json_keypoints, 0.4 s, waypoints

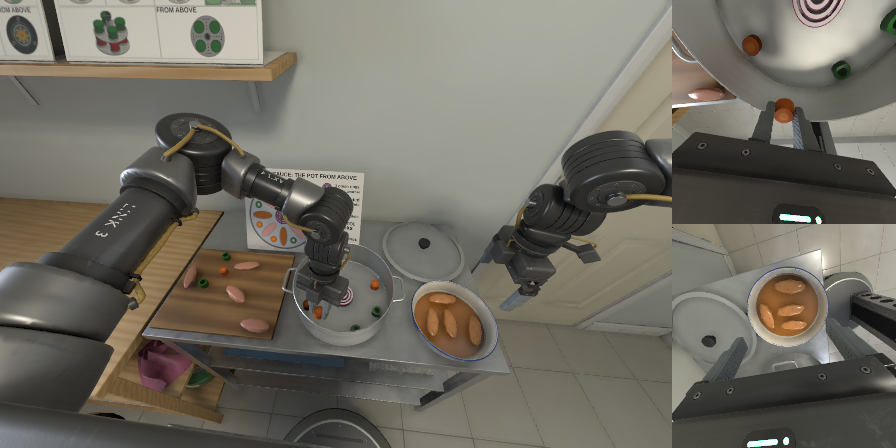R 439 -321 226, 0 0 -100, -100 2 0, 110. L 378 76 120, -23 10 -97, -36 -93 -1, 25. Base. Camera 132 7 666, 71 7 -70, 10 -99 0
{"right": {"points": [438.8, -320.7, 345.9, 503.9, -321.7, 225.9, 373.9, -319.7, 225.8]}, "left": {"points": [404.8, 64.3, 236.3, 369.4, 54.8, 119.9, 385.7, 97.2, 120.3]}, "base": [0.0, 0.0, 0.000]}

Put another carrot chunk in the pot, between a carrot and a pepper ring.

{"right": {"points": [439.0, -319.6, 345.5, 504.0, -320.6, 225.6, 374.1, -318.6, 225.5]}, "left": {"points": [405.4, 53.4, 173.8, 372.5, 46.9, 57.1, 386.3, 81.8, 57.3]}, "base": [0.1, 0.0, 0.001]}
